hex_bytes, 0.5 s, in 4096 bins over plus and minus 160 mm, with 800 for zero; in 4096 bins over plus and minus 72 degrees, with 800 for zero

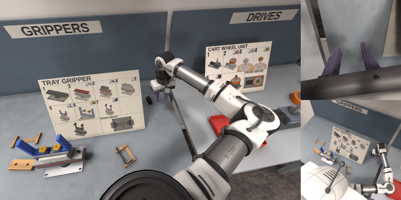R 60 524 493, 0 100 0, -94 0 -34, 40. Base. Camera 624, 0 74 68, 100 0 0

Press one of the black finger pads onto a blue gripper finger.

5718B09867FC801797A26800800800
